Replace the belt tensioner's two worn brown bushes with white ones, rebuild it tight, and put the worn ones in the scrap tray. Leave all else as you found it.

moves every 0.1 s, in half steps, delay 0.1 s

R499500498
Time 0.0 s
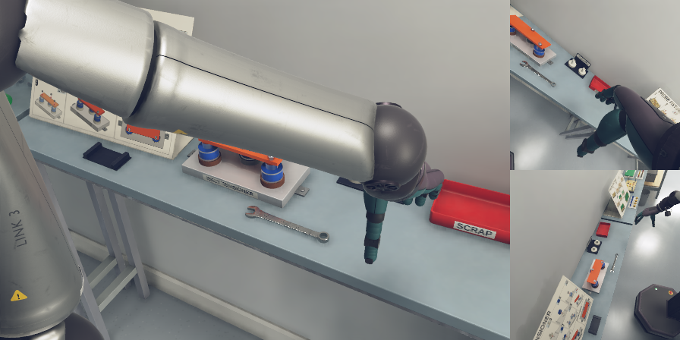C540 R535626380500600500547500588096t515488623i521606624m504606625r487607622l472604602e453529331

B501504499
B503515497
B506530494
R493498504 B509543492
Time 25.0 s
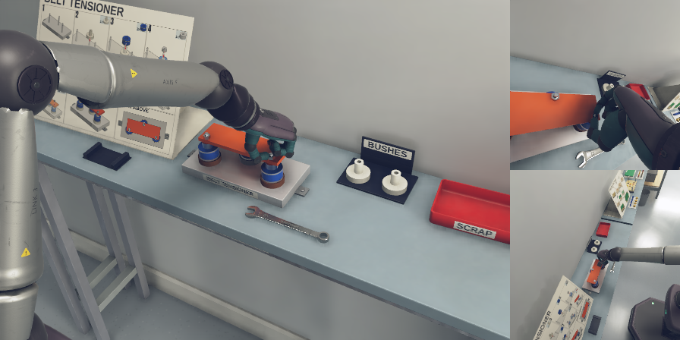C540 R499666463499600499587501549002t517534606i518558607m507544569r490540561l479539555e430571386

R499502498502404499500t502510495m500500497r500501497l500500498e617518410
R499502498500402500500
R500502500501396502500m500500497r499501498l500501498
R500500500501386502500
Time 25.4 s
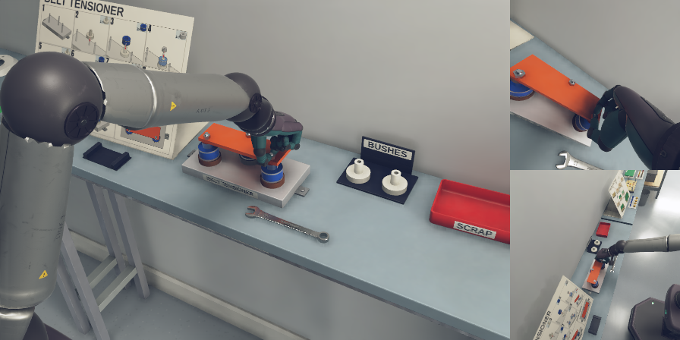C540 R499666463500600498544501590002t517534606i518558608m507544565r491541558l479539553e452574369

R500500500504378503500
R500498500504372503500m500501499r500501499l500501499
R500500500504370503500
R499500498502368504500
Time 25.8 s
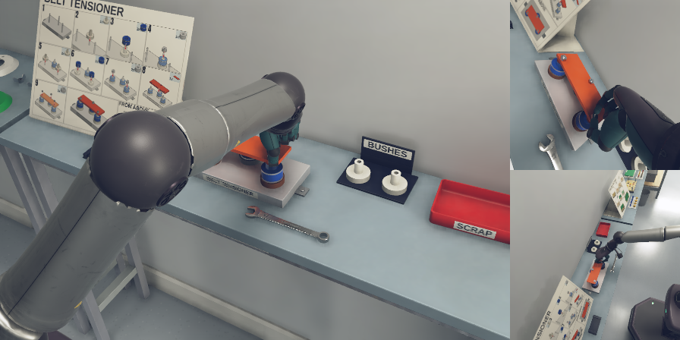C540 R499665464501600499478501598002t518534606i518558608m507544563r490542556l478541551e473590362

R499500498502372504500
R499500498500380504500
R498500496499396503500
R498502496499418503500
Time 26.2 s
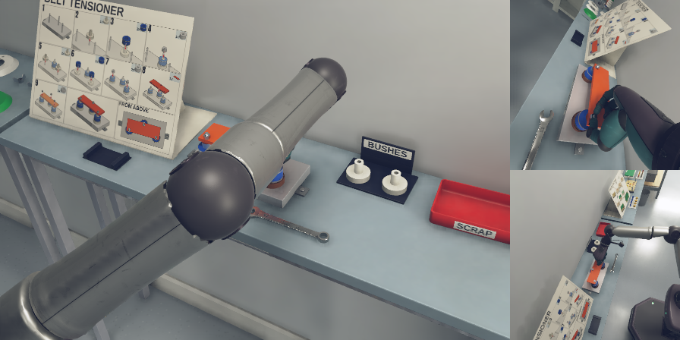C540 R499665464501600501421500561002t518534606i518557608m507545563r490542556l478541551e483606374

R500502496498442501500
R500502496496466502500
hold
hold
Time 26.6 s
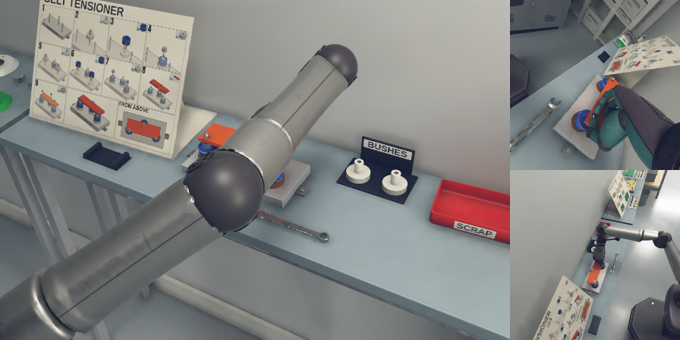C540 R498665464500600501406500534002t518534606i518557608m507545563r490542556l478541551e484611381

hold
hold
R502500495498506501500t500509496i502491495r500501500l500501500
R502498495498514501500t500504498i501496498
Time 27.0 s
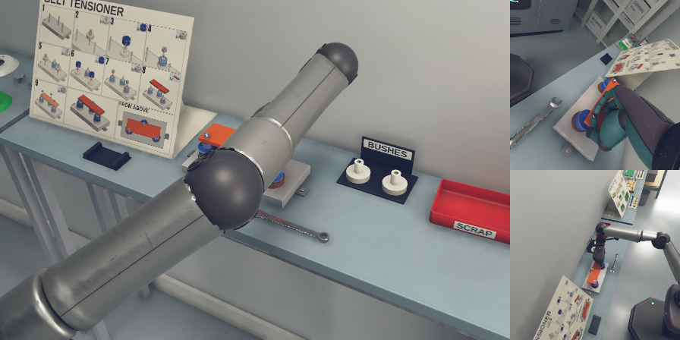C540 R498665464500600501405499533002t518534606i518557608m507545563r490542556l478541551e484611382

R502496495498538501500t500499500i500501500r500499500l500499500
R502494495497564499500t500497500i499503500r500499500l500499500
R502496495500594500500t500494500i499505500
R502498495500616500500t500496500e468416402
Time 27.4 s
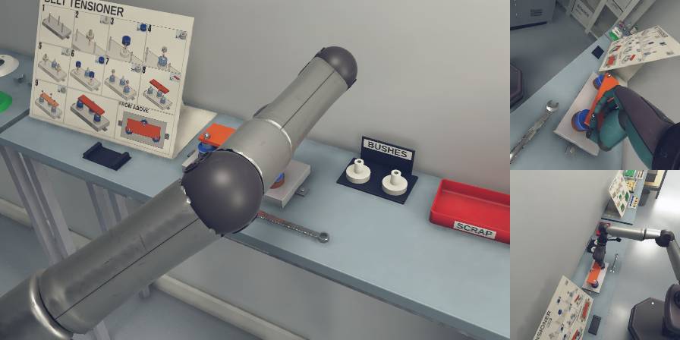C540 R499665464500600500418500558006t518531606i518561608m507545563r490542556l478541551e483605373

R500498496501630502500i500504500m500499503r500499502l501500501
R499500494501636502500m500499506r500499506l501499505
R499500494501640502500m500500506l501499504
R499502494500638500500m500500506
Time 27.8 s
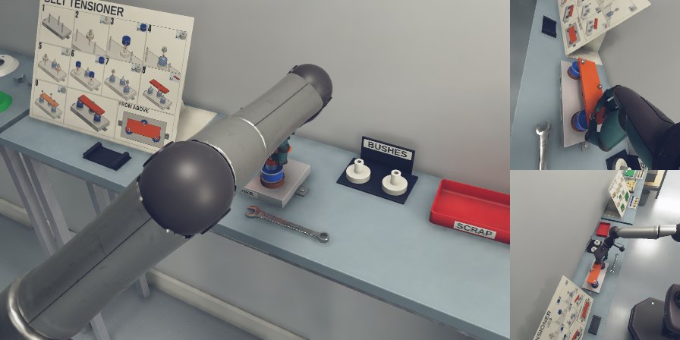C540 R499665464500600499477501597010t518529606i518564608m507544568r490541561l479540555e472588362

R499500494500630500500t499500500m500500505r500500502l500500502
R499498494502622499500m500500504r500500502
R499496494504612498500r500500502l500500502
R500492496504606498500r500500502l500500502
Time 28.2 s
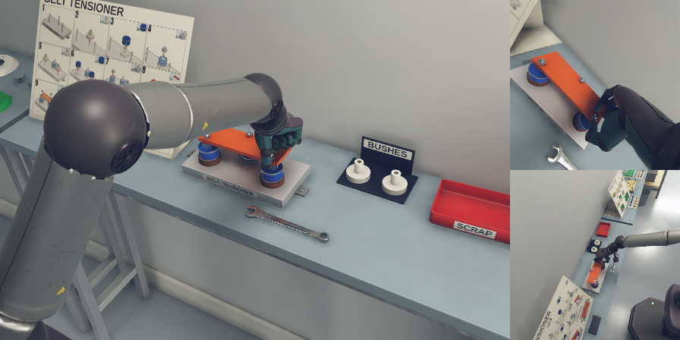C540 R499666464499600498536502593010t518529606i518565608m507544573r490541563l478540557e455576367

R500492496504600498500r500500502
R501492497502602499500l500500502
R500492496501610497500m500500501
R501490497501618497500l501500501e421516590
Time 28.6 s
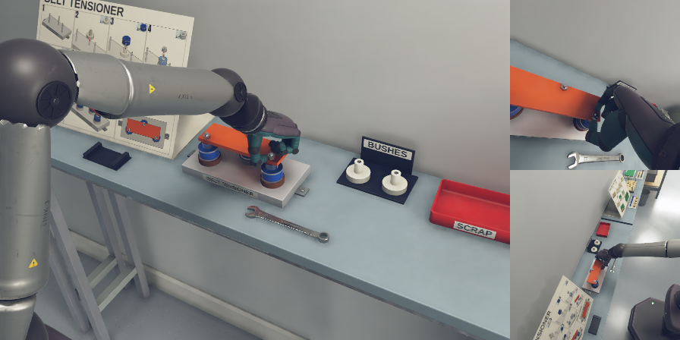C540 R499666463498600499580502560010t517529606i518565608m507544574r490541565l478539559e435570380

R501492497500628496500e440530596
R501494497500630496500e461542598
R499498498500622496500
R497500499498600496500
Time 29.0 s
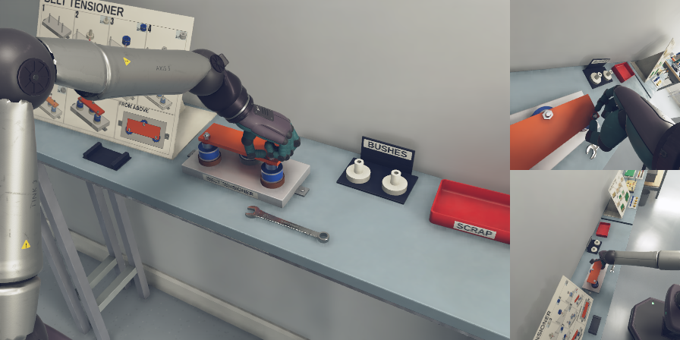C540 R499665463498600500600502497010t517529606i518565608m507544574r490541566l479539560e425574394

R499500498498566496500
R498500496
hold
hold
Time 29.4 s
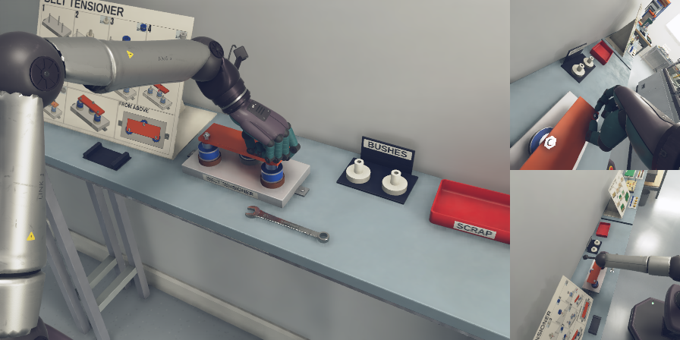C540 R498665463500600500593500462010t517529606i518565608m507544574r490541566l479539560e423579404

hold
Rt500502500i500497499
R502498499500496500500t500505501i500494500
R501498497500492500500
R501498497500486500500t500503500i500495500
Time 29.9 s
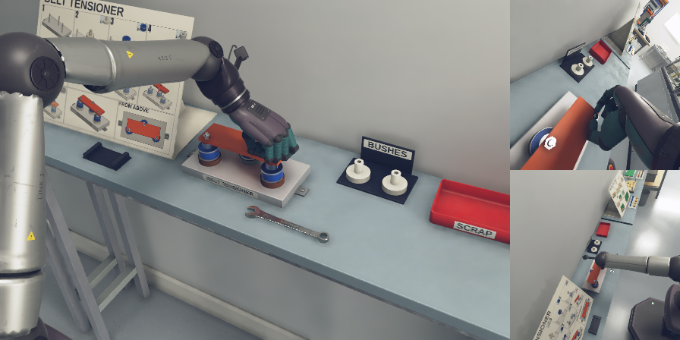C540 R498665463500600500593500463004t517533607i518560608m507544574r490541566l479539560e423580404

R501498497500470500500t500502500i500499500
R501500497500448500500t500498499i500499499
R503500496501418502500t500501498i501495497m500500499r500500499l500500499
R503500496501394502500t501506496i502491495m500500497r500500497l500500497
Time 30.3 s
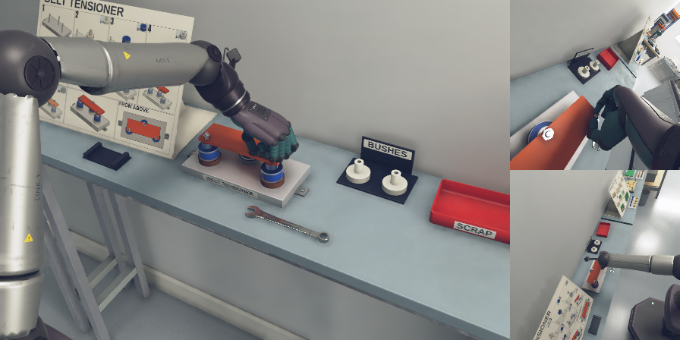C540 R499666463500600499599500487003t518533606i518559608m507544574r490541565l479539559e423576399

R501498497500384500500t501509495i502489494
R502498499502382499500i502490495m500500497r500500497l501500497
R500498500502388499500t501510495i502489495m500500497r500500497
R500498500502394499500m500500497l500500498
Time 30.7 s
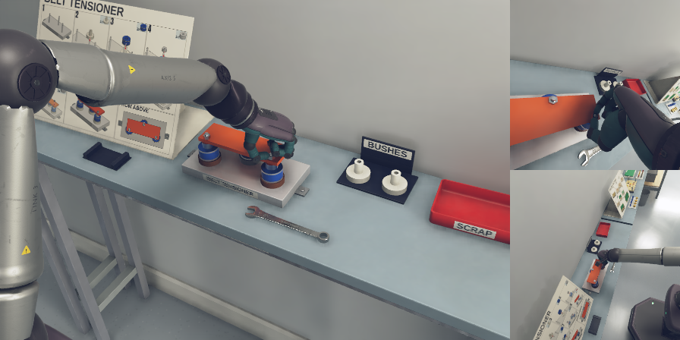C540 R499666463499600499591502541002t517534606i519558607m507544571r490541562l479540556e427571389

R500500500502398499500m500500497r500500497l500500498
R499500498502400499500e620520406
R500500500503398501500m500500497r500501497l500501498
R500500500503394501500
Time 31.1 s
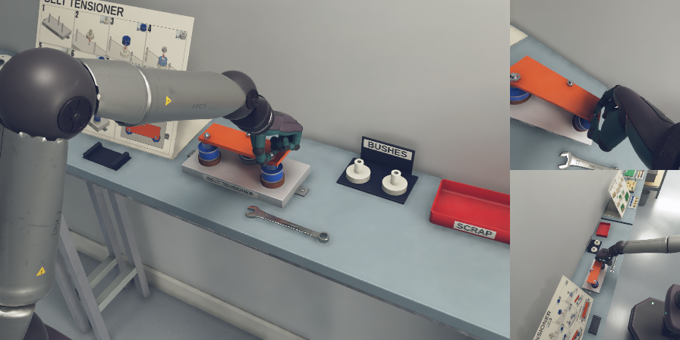C540 R499666463500600498549502587002t517534606i518558608m507544567r491541559l479540553e447572372

R500498500504384503500m500500497l500501498
R500498500504376503500m500500497r499501498
R500498500504372503500
R500498500504368503500m500501499r499501499l500501499
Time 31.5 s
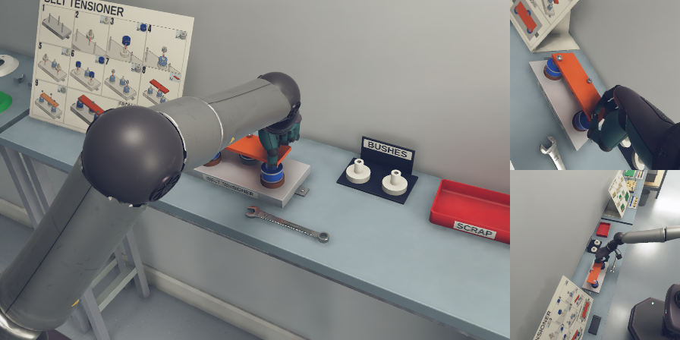C540 R499666464501600498486502599002t517534606i518558608m507544563r490542556l478541551e470586362

R499498498504368503500
R499498498502372504500
R499500498502382504500
R499500498499398503500
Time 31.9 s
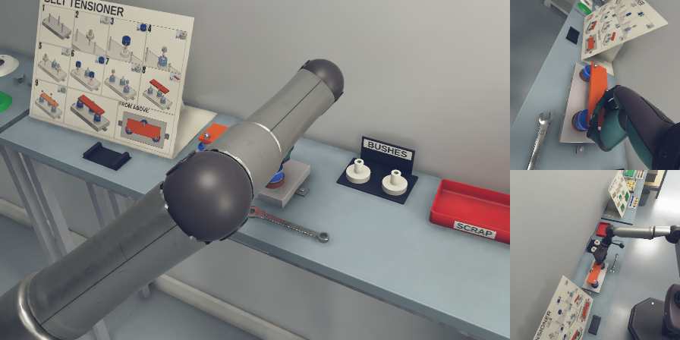C540 R499665464501600500425501566002t518534606i518557608m507545563r490542556l478542551e483604370

R500500496499420503500
R500500496498444501500
R500500496498468501500
R500500496498484501500
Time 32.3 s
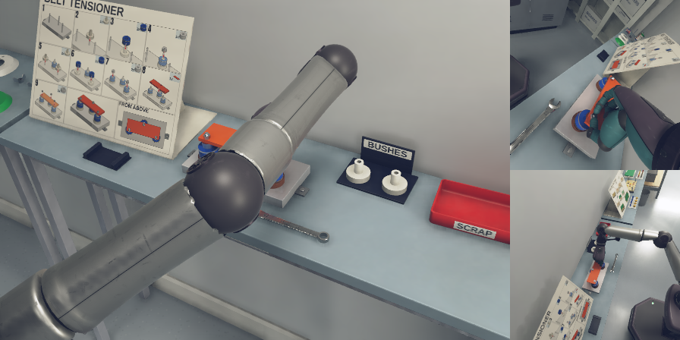C540 R499665464500600501407500536002t518534606i518558608m507545563r490542556l478542551e484610379

hold
hold
hold
R503498496498506501500t501508496i502491495r500501500
R503496496500516500500t501503498i501496498
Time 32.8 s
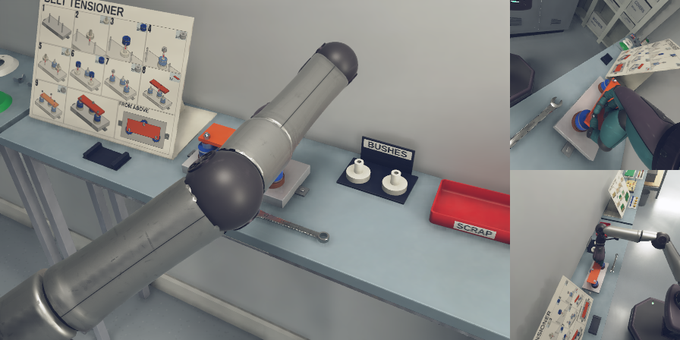C540 R498665464500600500405500532002t518534606i518558608m507545563r490542556l478542551e484612382

R503494496500538500500t500499500i500501500r500499500
R503494496500564500500t500496501i499503500r500499500
R502496495500594500500t500494502i499505500
R502496495500616500500t500497500
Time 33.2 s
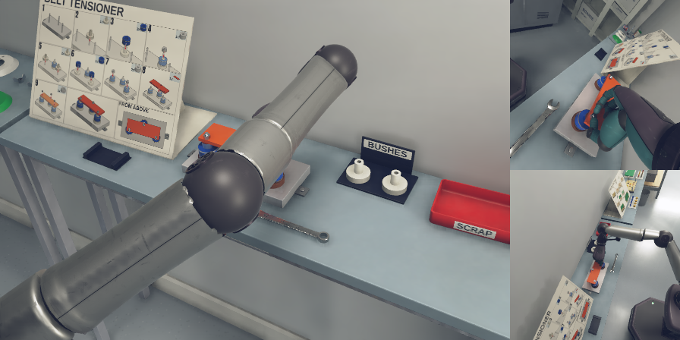C540 R499665464500600500412500547004t518533606i518559608m507545563r490542556l478542551e484608377

R499498494501630502500i500504499m500499503r500499502l500499501
R499498494501636502500m500499506r500499506l501497503
R499500494501640502500i500501500l501498505
R499500494502638499500m499500506
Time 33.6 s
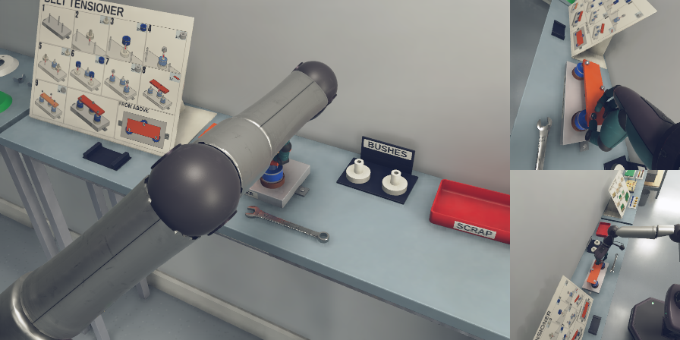C540 R499665464500600499467501595009t518530606i518564607m507544567r490541560l478540553e472588362

R500500496502630499500m499500505r500500502l500500502
R500498496504622498500m500500504r500500502l500500502
R502496495504612498500m500500502r500500502
R500492496504606498500m500500502r500500502l500500502
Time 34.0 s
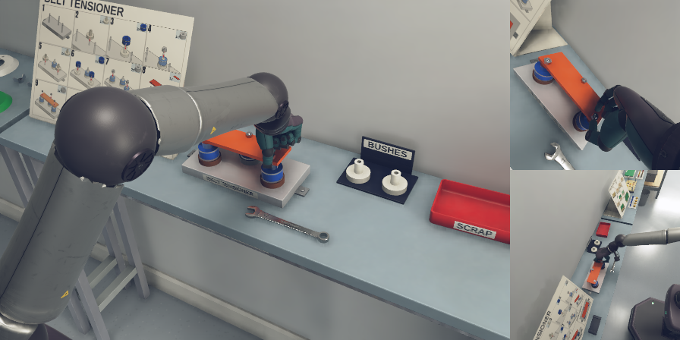C540 R499666464499600498529502596009t518530606i518564608m506544573r490541563l478539556e455576367

R500490496504600498500m500500501r500500502
R499490498504602498500l500500502e394490582
R501492497501610497500e408502583
R501492497500618496500l501500501
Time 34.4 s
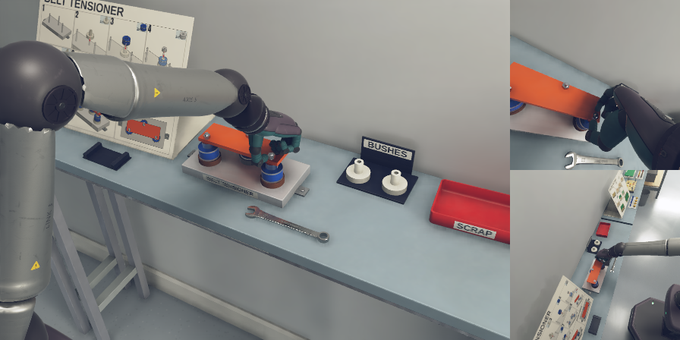C540 R499666463498600499580502560009t518530606i518564608m506543574r490541565l478539559e432570383

R501492497500628496500
R499494498500630496500
R499496498500620496500
R497500499498598496500
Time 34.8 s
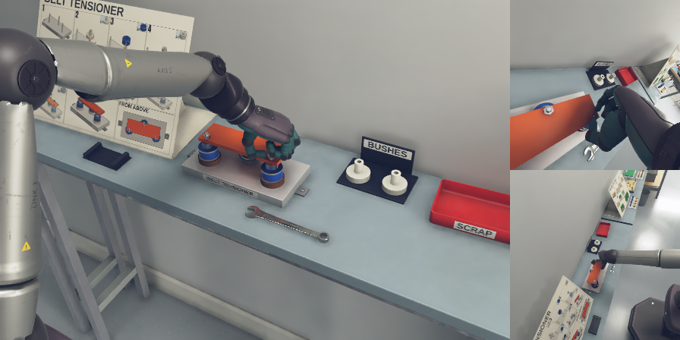C540 R499665463498600500600502496009t518530606i518564608m506543574r490541566l479539559e424575398

R497502499498564496500
R497500499499534498500
hold
hold
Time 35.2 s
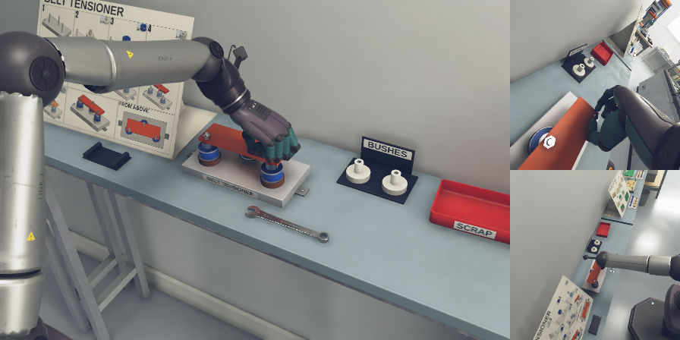C540 R498665463500600500593500463009t518530606i518564608m506543574r490541566l479539559e423579404

hold
R503500496500498500500t499502500i500497499
R503500496500496500500t500505500i501495500
R502500495500492500500i501495500
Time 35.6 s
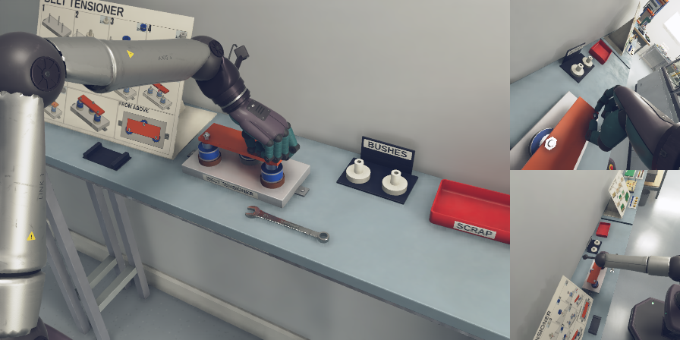C540 R498665463500600500593500462006t517532606i518562608m506543574r490541566l479539559e423580404

R501498497500488500500t500503500i500495500
R501498497500470500500t500497500i500495500
R501498497500448500500t500498499i500498499
R501500497500418500500t500504498i501495497m500500498r500500499l500500499
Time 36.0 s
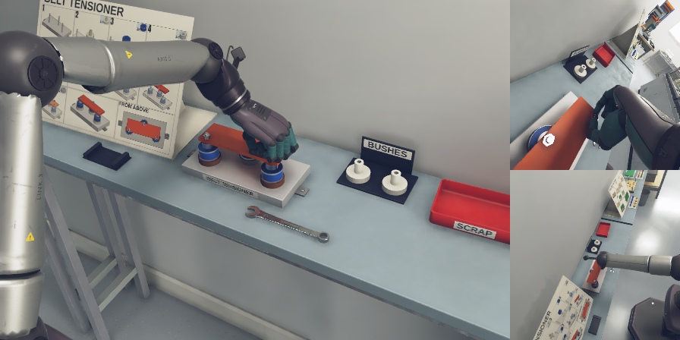C540 R499665463500600500597500475004t518532606i518558608m506543574r490541566l479539559e423577401

R499500498500394500500t501509496i502492494m500500497r500500497l500500497
R501498497500384500500t501510496i502491495m500500497
R501500497500382500500t501511495i502489494m500500497r500500497l501500497
R502500499502386499500m500500497r500500497l501501498
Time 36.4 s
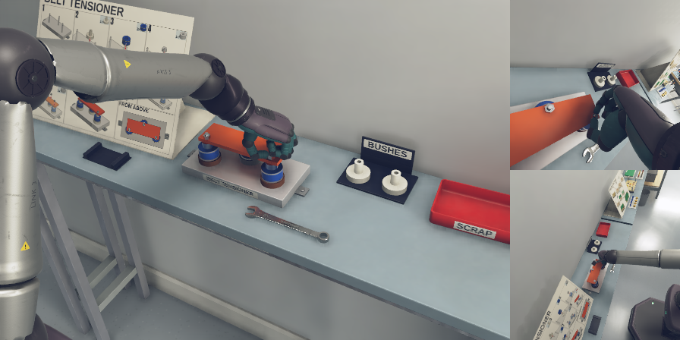C540 R499665463499600499594501534002t517534606i519558607m506544571r490541563l479539556e427571389

R501500497502392499500m500500497l501501498
R501500497502398499500m500500497r500500497l500500498
R501500497502400499500e620522406
R502500499503400501500m500500497r500501497l500500498
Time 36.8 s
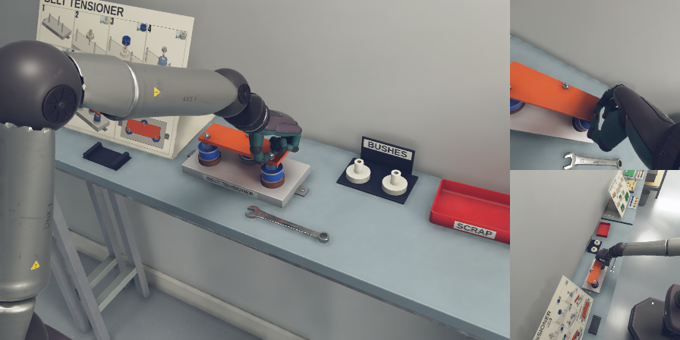C540 R499665463500600498565501576002t517534606i518558608m507544567r490541560l479540554e437570379

R500500500503396501500
R500500500504386503500t502510495i502489495m500500497r500501498l500501498
R500500500504376503500
R500498500504370503500
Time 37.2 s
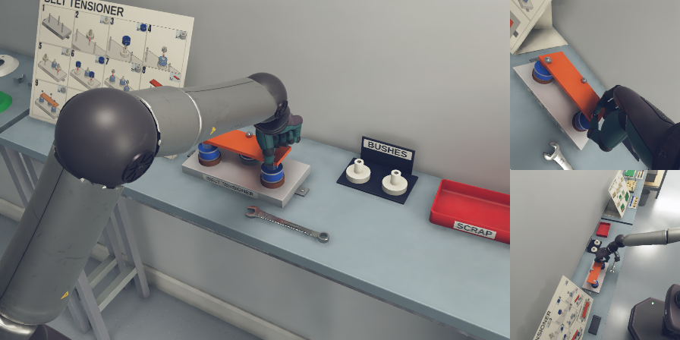C540 R499665464501600498504502600002t517534606i518558608m507544564r490542557l478541552e464582363

R500498500504368503500m500501499r499501499l500501499
R499500498502368504500
R499500498502372504500
R501500497500382504500
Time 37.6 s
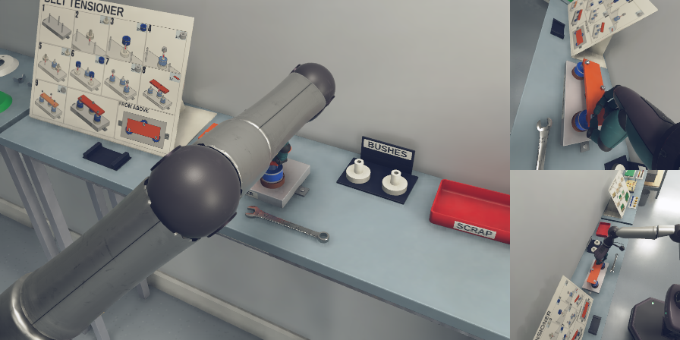C540 R499665464501600500437501577002t518534606i518557608m507545563r490542556l478542551e481600367

R500500496499398503500
R500502496499420503500
R500502496498444501500
R500502496498468501500
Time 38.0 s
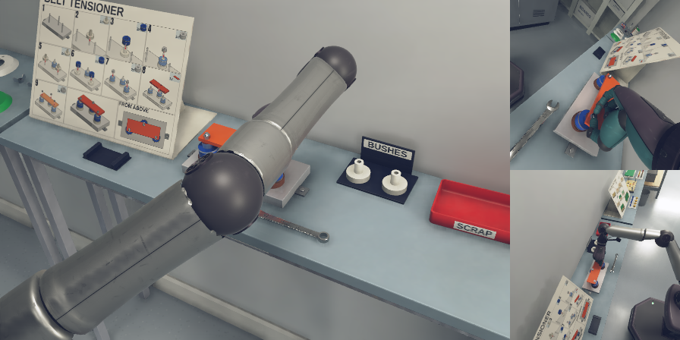C540 R499665464500600501408500538002t518534606i518558608m507545563r490542556l478542551e484610379

hold
hold
hold
hold
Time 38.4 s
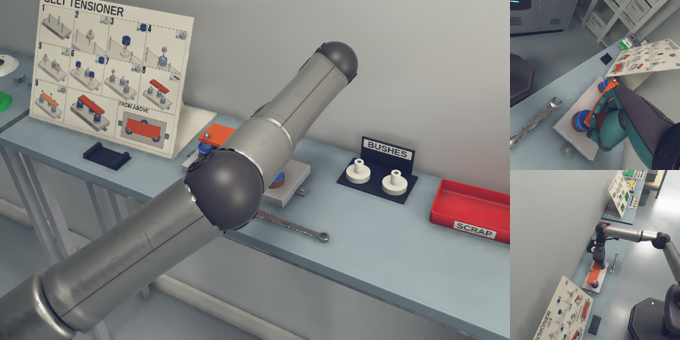C540 R498665464500600500405500532002t518534606i518558608m507545563r490542556l478542551e483612382

R503500496498506501500t500506497i501494497
R503498496498516501500t500501500i500499500
R503496496500538500500t500498500i500502500
R503494496500564500500t500495501i499504500
R502496495500592500500t500494500i499505499
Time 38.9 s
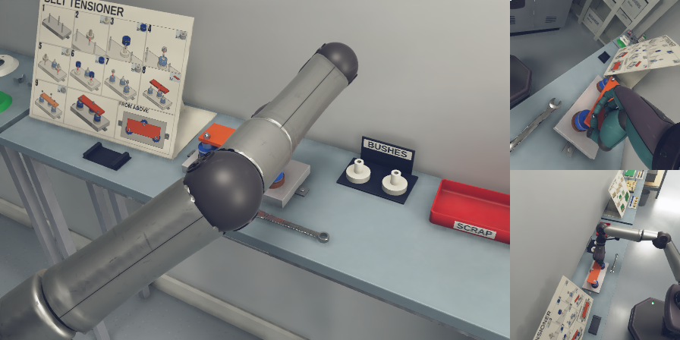C540 R499665464500600500408500539003t518534606i518559609m507545563r490542556l478542551e484610380

R502496495500616500500t500497500e470416401
R499498494501630502500i500503500m500499504r500500503l500499503
R499498494501636502500m500498507r500499504
R497500495503640501500m500498507r501497504l501498506
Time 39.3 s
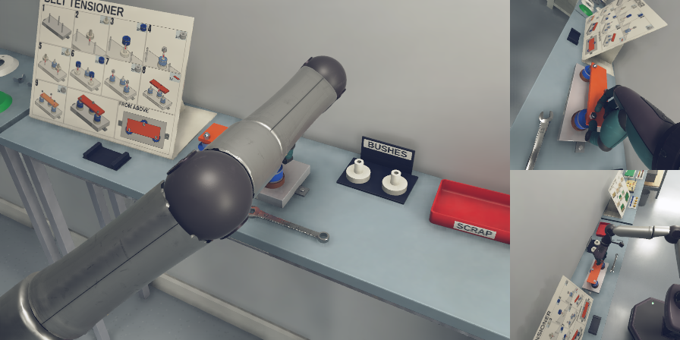C540 R499664464501600499450501587010t518529606i518564608m507544565r490542558l478541552e477594363

R499500494502638499500m500500506r500499505l501500504
R499500494502630499500m500501505r500499505l500500503
R499498494502620499500r500500504l500500502
R500496496504612498500
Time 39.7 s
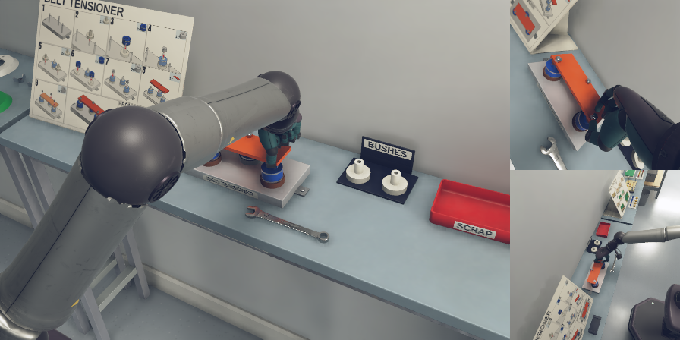C540 R499665464500600498513502599010t518529606i518564608m507543572r490540563l478540557e461579364

R500492496504606498500r500500502
R501490497504602498500l501500501
R501490497504602498500
R501492497501608497500
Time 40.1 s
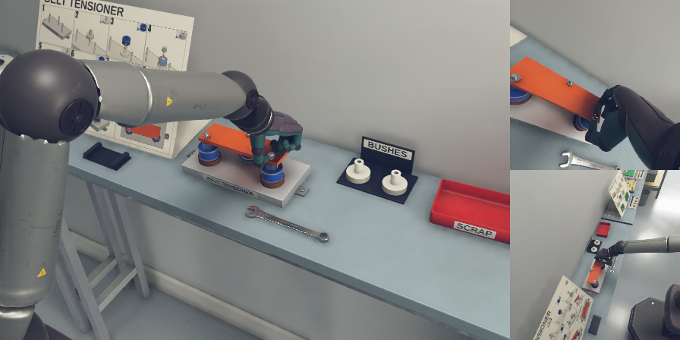C540 R499665463499600499566502575010t518529606i518565608m507543574r490540566l478540558e440571377

R501492497500618496500l500499501
R499492498500628496500e442530595
R499492498500630496500
R499496498500620496500
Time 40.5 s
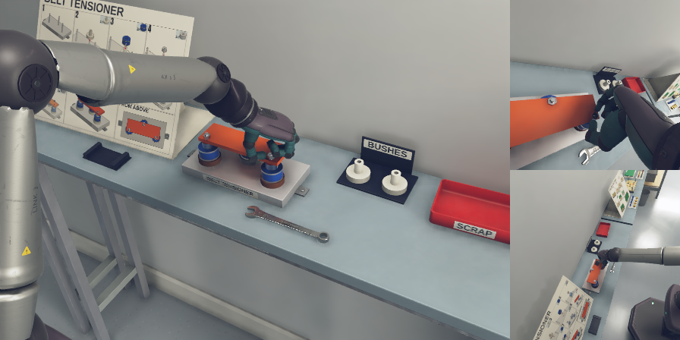C540 R499665463498600500597502523010t518529606i518565608m507543574r490540566l479539560e427572390

R499500498498600496500
R497502499498564496500
hold
hold
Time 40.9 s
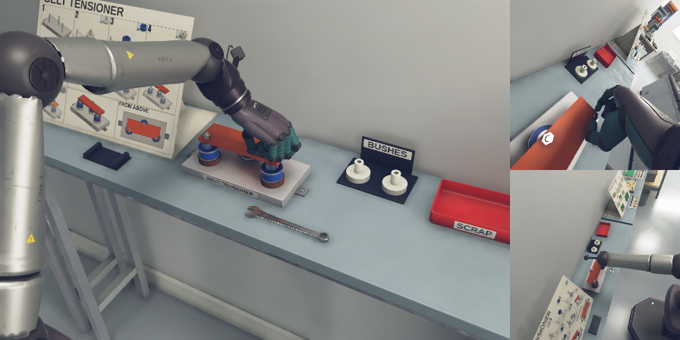C540 R498665463500600500593500464010t518529606i518565608m507543574r490540566l479539560e424579403

R500498496500504500500
R501500497
R501500497t499502500i500497500
Rt499505500i500494500
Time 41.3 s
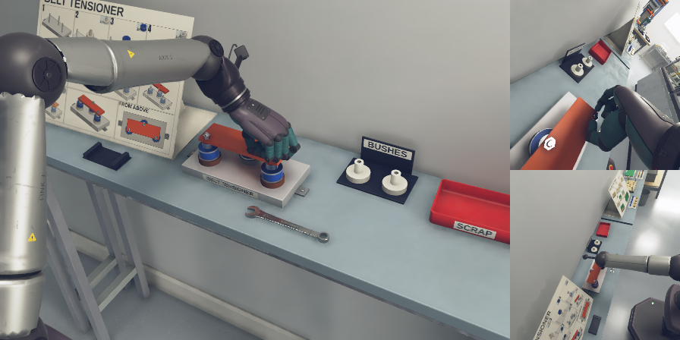C540 R498665463500600500592500462009t518530606i518564608m507543574r490540566l479539560e424580404

R501500497500498500500t500505500
R501498497500494500500i501494500
R501498497500490500500i501494500
R501498497500474500500t500499499i500497498r500500499
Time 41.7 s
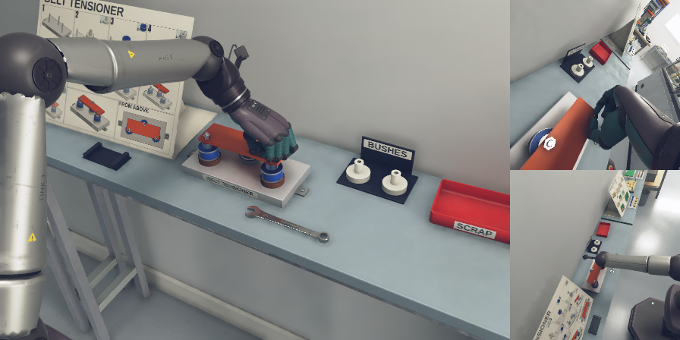C540 R499665463500600500593500464002t518533607i518558609m507543574r490540566l479539560e424579403

R499500498500454500500t500504497i501494496m500500498r500500497l500501498
R499500498500426500500t501508495i502491493m500500497l501500497
R501498497500400500500t501509495m500500497r500500497l501501497
R501498497501386502500t501511495i502489494m500500497r500500497l501501497
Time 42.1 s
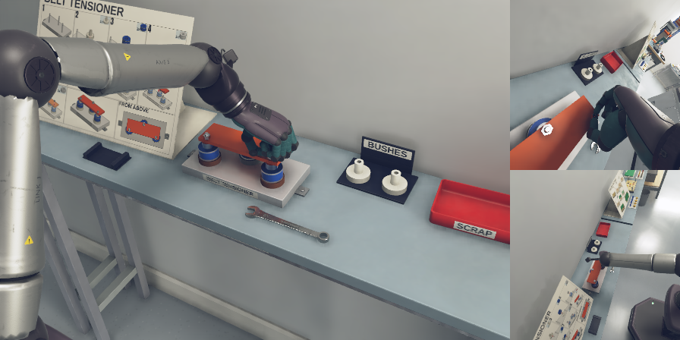C540 R499665463500600500599500490002t518534606i518558608m507544572r490540564l479539557e424576399

R501498497500382500500m500500497r500500497
R501500497502386499500m500500497r500500497l500500498
R501500497502392499500m500500497r500500497l500500498
R501500497502398499500
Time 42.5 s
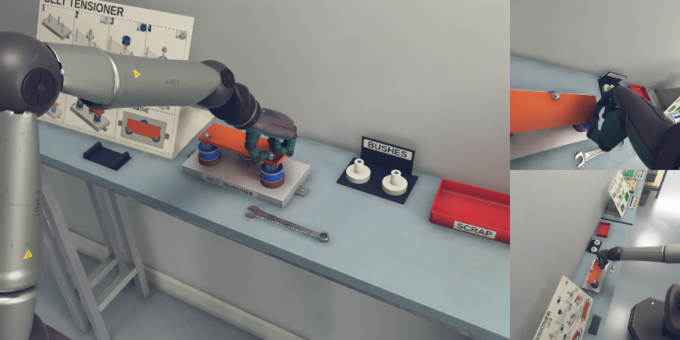C540 R499665463499600499586502551002t518534606i518558608m507544568r490540560l479540554e430571386

R501502497502400499500t501510495m500500497r500501497l500501498e615516409
R501502497502400499500
R501502497503396501500
R502500499503388501500m500501498r500501499l500501499
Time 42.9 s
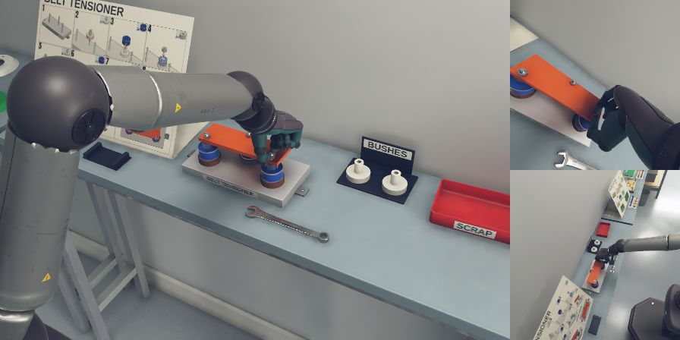C540 R499665464500600498540502592002t518534606i518558608m507544565r490541557l478541552e451574369

R500500500504380503500
R500498500504372503500
R500498500504368503500r499501499l500500499
R502498499504368503500
